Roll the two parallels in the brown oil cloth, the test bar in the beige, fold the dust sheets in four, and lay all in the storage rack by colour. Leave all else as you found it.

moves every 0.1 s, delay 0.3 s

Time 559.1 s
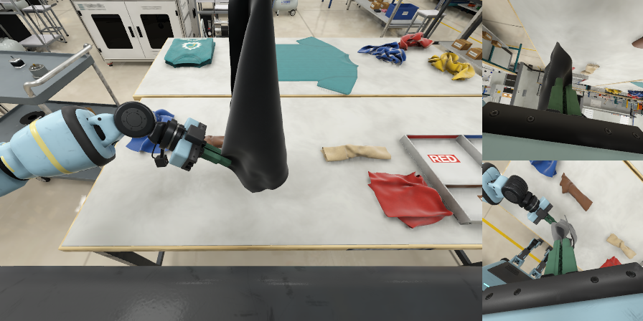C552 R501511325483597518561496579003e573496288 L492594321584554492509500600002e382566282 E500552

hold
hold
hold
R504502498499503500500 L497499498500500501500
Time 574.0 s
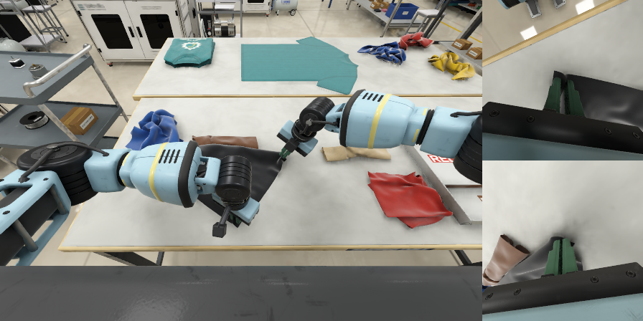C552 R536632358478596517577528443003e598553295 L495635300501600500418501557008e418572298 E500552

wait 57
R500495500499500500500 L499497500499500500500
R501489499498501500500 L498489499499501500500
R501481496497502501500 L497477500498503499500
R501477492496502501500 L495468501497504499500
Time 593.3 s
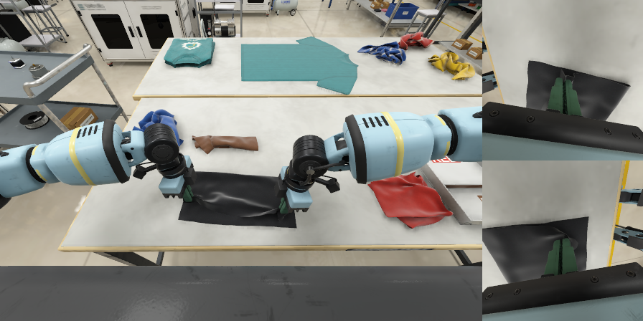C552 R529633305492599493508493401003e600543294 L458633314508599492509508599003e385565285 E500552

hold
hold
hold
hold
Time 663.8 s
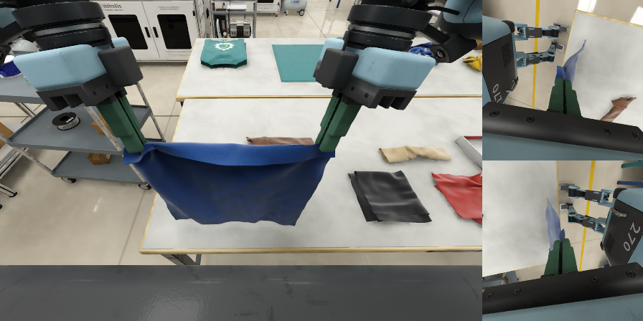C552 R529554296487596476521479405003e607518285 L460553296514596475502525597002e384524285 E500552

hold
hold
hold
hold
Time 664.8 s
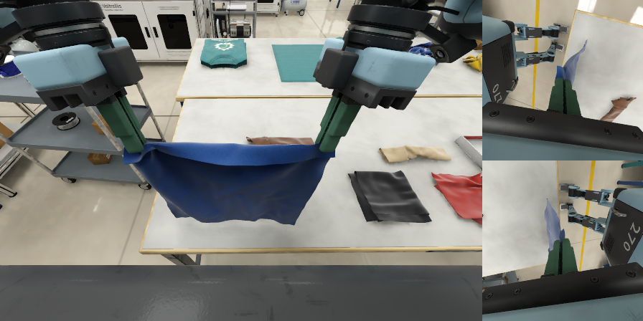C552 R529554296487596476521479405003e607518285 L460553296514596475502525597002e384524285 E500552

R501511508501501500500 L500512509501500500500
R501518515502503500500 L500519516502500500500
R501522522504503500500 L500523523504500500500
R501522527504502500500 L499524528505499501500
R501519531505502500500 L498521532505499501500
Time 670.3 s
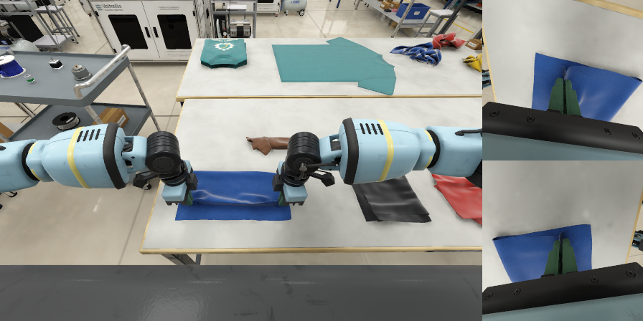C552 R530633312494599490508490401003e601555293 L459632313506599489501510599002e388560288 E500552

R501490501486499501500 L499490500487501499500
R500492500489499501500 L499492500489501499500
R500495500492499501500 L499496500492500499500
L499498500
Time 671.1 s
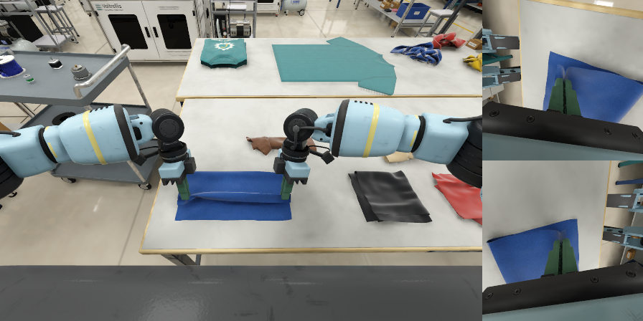C552 R530626312492591459511460409003e597555295 L458626312508591459503541591002e392560291 E500552

hold
R501500500
hold
hold
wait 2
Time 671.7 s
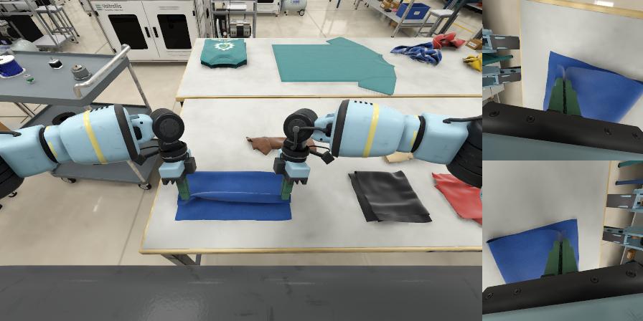C552 R530626312492591459511460409003e597555295 L458626313508591459504541591002e392560291 E500552

R500504500501500500500 L500504500501500500500
R501508501503501499500 L500508500503500501500
R502512501506501499500 L500512499506500501500e497500498
R502513501508501499500 L499514499508499501500e495499496
R501511500512501498500 L498512500512499501500
R501509501516501498500 L498508500515499501500
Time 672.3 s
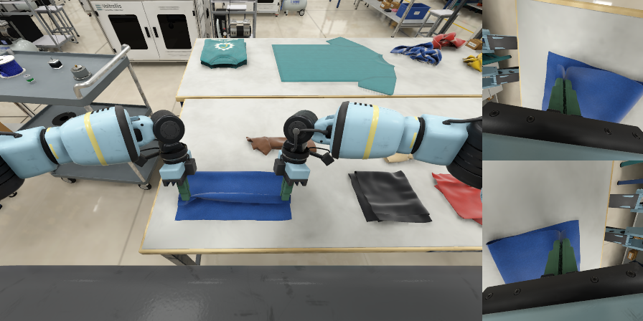C552 R530629313492592463510463407003e598556295 L458628313507592462503538593002e392560291 E500552

R501506501518501499500 L499505499517499501500
R500504500517501499500 L500504499517499501500
R500502500514501499500 L499503500514499501500
R500500500509500499500 L499502501510499501500
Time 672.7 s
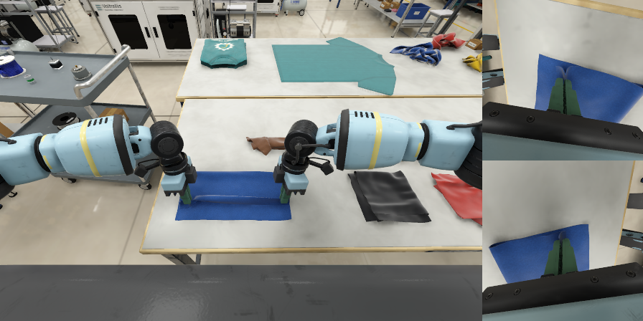C552 R531634313494598481508482402003e601555293 L458633313507598480502519598002e387560288 E500552

R500499500505500500500
hold
hold
hold
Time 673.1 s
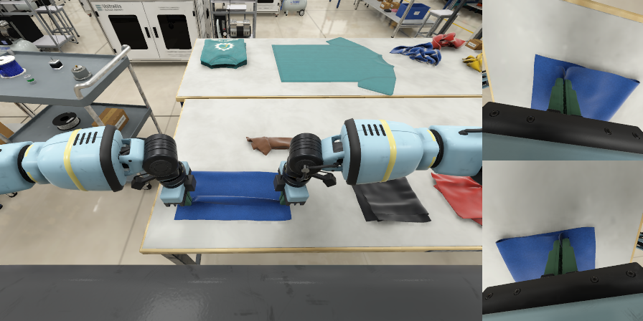C552 R530634313495600499507500400003e603554292 L458634313506600499500501600002e385560287 E500552

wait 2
R501501500 L500501500
hold
R500502500 L499502500
hold
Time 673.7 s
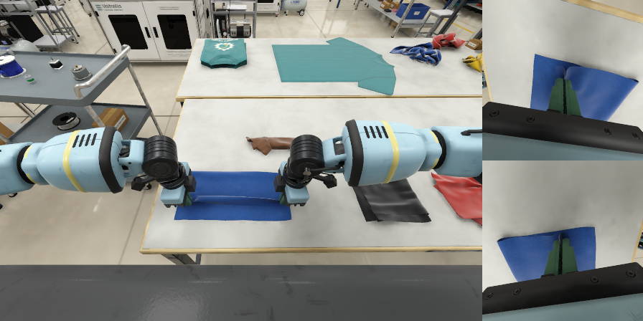C552 R531634313494600500507501400003e603554292 L458634313506600499500501600002e385560287 E500552

R500501500
R501501500500500500515 L500501499501500500514
R501501498500500500507 L500501498501500500508
R500500497500500500505 L500500497500500500511
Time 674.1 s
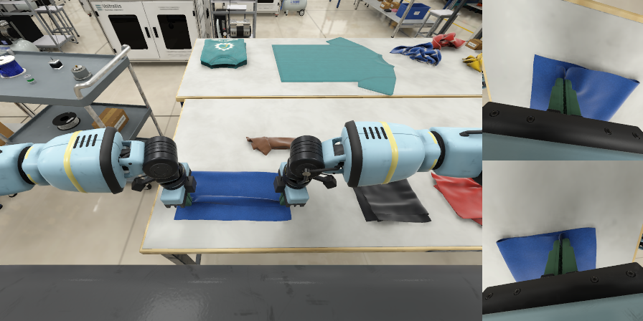C552 R530635313494600500507500400003e603554292 L458635313506600499500501600002e385561287 E500552

R500499497 L500500497
R500499497500500500509 L500500497500500500506
R500499497 L500500497
R500500497500500500506 L499500497500500500506
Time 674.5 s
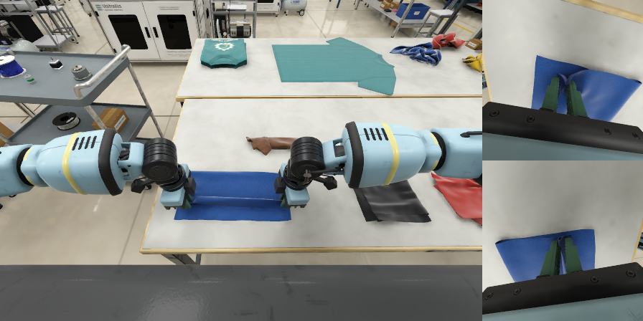C552 R531635312494600500507500400014e604555292 L458635312506600499500501600014e385561286 E500552

R500501497 L499500496
R500502497 L500499497
L500498499
R500501500
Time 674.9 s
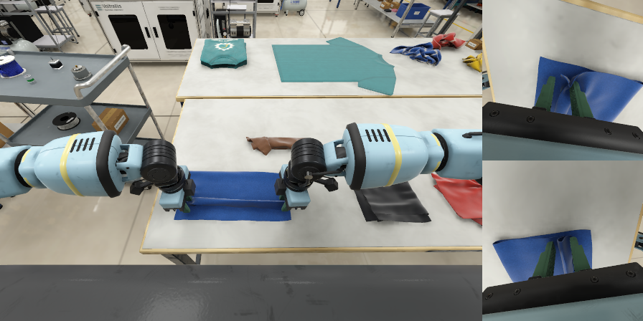C552 R531635311494600500507500400026e604555291 L458635310506600499500501600026e384561286 E500552

R500501500
hold
hold
R500490500500498500500 L501491499
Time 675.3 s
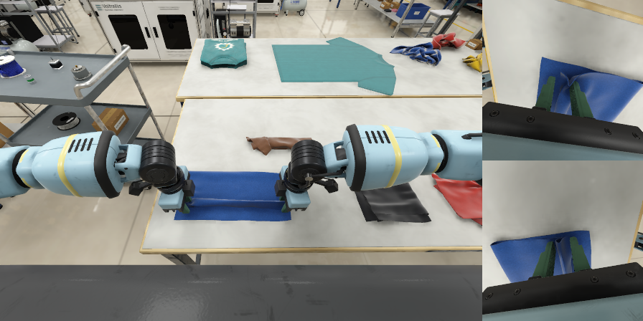C552 R531636310494600500507500400026e604555291 L458634310506600499500501600026e384561286 E500552

R500480500500495499500 L501483499
R500474501501491499500 L501478500500497500500
R499476502500487500504 L501480499500494500500
R497482506500485500500 L504485499501489500500
R494490509499484500500 L507493498502483499500
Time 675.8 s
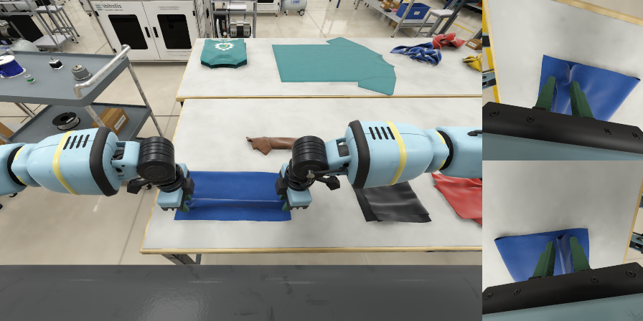C552 R531630310495600500512500401026e605551292 L458629310506600500500500600026e383558286 E500552

R489493513499483500500 L510497498502481499500
R485494516499483500500 L513498499502481499500
R483496519499483500500 L516498499502481499500
R482497520499483501500e477497511 L517497499502481499500e514502510
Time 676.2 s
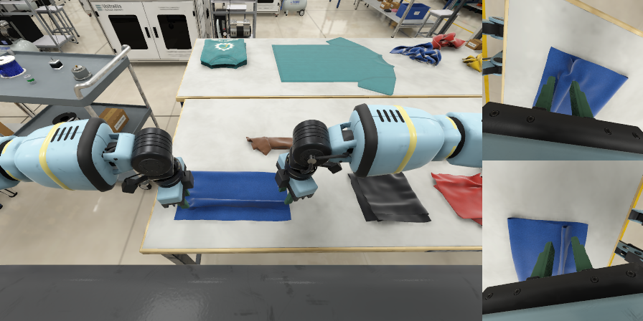C552 R529623313495600498534500406030e602548293 L460624309506600503480498598026e384558286 E500552

R480498520499483501500 L518498498502481499500e515502511
R479499519500483500500 L518499498502481499500
R480500517500483500500 L517500498502481499500
R481499514499483500500 L515499498502481500504
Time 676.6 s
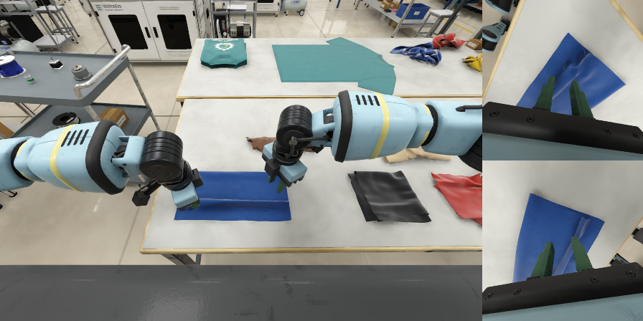C552 R521621321495600495558499418030e592547298 L467623308506600507453496588026e390559290 E500552

R481500512499483501500 L514500499501480499500
R481501512499483501505 L514501499501480498500
R481503512499483501500 L513502500501481498500
R481503511499483501500 L513502500501481498500
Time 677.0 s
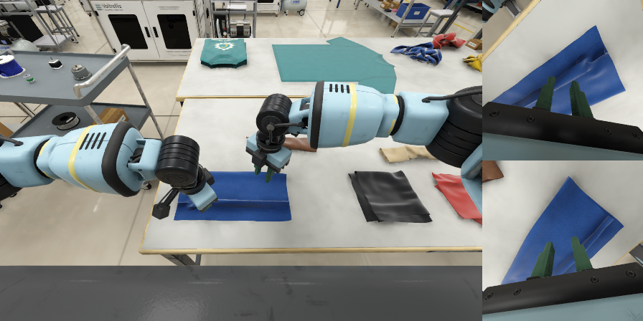C552 R513620328497600493577498436030e582548301 L474622307504599512430494571030e396562293 E500552

R481505510498483501497 L513503500501481498500
R481506510498483501500 L512504500501481498504e513506503
R480507510499483502500 L512504501501481498500e513506503
R480507510499483502500 L512505501501481498503e513508503
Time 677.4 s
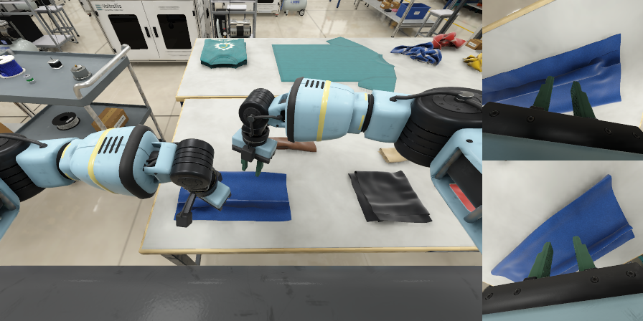C552 R504622333497599490591498458035e570551303 L480623307503599514412496547030e402566295 E500552

R479508508499483501500 L512507500501481498500
R479507508499484501500 L512506501501482498500
R483506505499487501505 L509505499501486498500
R489505503499491501500 L506504499501491499500
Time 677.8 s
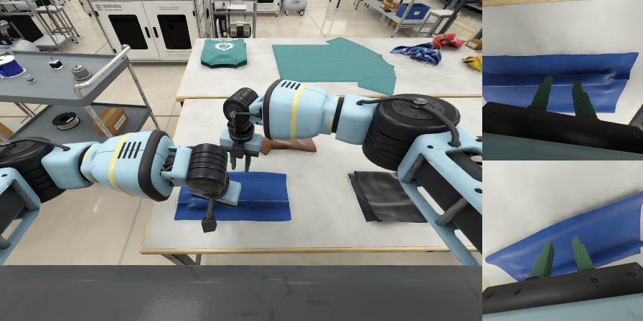C552 R496625338498599486598499483032e558554304 L485625307501599516402498519034e408569296 E500552

R495502502 L504502499501495499500
R499501500500499500497
R500500500
hold
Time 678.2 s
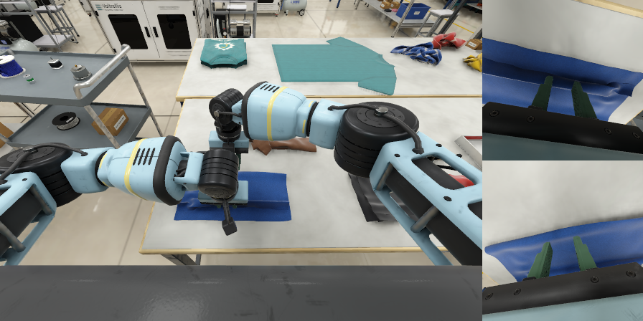C552 R489627340500599484600500500037e549556302 L489627307500598518400500501033e412572296 E500552

hold
hold
R504499498501503500500 L497499501499504501500
R508498495501507499500 L493498501499508501500
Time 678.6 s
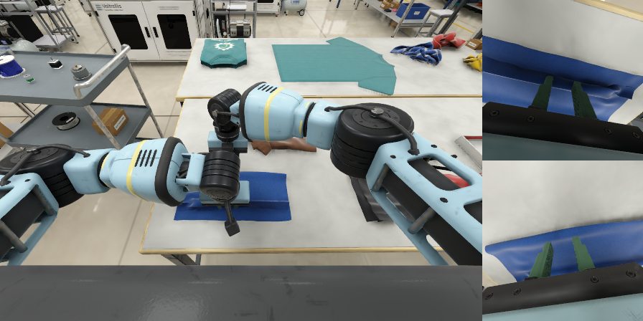C552 R489627340500599484600500500034e549556302 L489627307501598518400501500033e412572296 E500552

R514497493502512499500 L490498502499512501500
R518496491502515499500 L487498502498515501500
R521495489502517499500 L486497503498517502500
R521495488502517499500 L486496504498518502500
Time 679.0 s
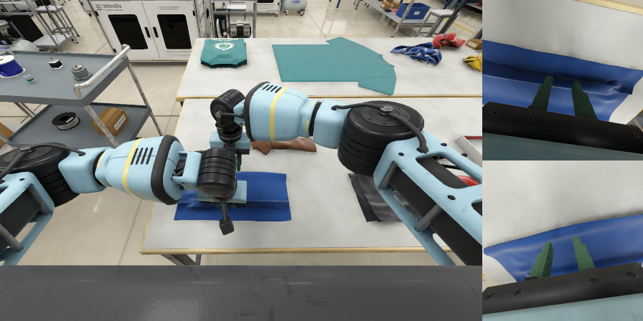C552 R492627338499599486599499490034e555555303 L486627308501599517401500511033e409571296 E500552

R520496488502517500500 L486497503498518502500e485488497
R520496488501518499500 L485498502498518501500e484488496
R519497489501518499500 L485498502498518501500
R519498489502517499500 L486499501498518502500
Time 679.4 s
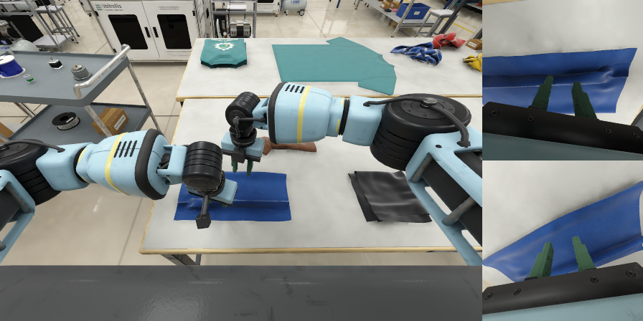C552 R501625333497599490594499465034e569552303 L480626309503599513407498537033e402567295 E500552

R518497489502517499500 L487499502499518502500
R517498489502517499500 L487499502498518502500
R517499489502517499500e519493495 L485499502498518502500
R517500488501518499503e518494495 L484500503498518501500
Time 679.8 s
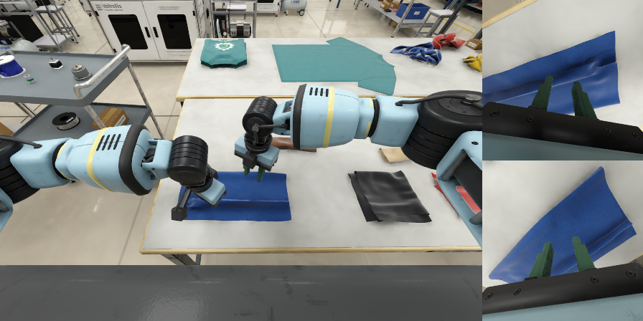C552 R510623328496600494581499441034e580550302 L474625310504599510421497561033e396563293 E500552

R517502488500518499500 L483501503499518501500
R518503488500517500494 L483502503499518501503
R518502488500517500500 L483501503499518500500
R518504487500517500500 L483502503499518500496
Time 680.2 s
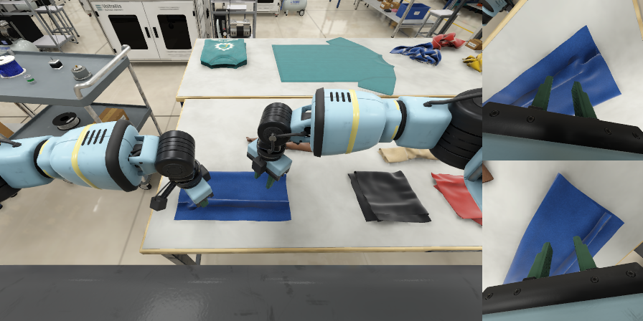C552 R517624323497600497563500422037e589548299 L467625311504600506440497580033e391561290 E500552

R517505486500517500500 L482503504499518500500
R516506486500517500500 L483504505499518500493
R514507488500517500500 L486505503499519500500e492495495
R512507490499517500496 L488506501499519501500
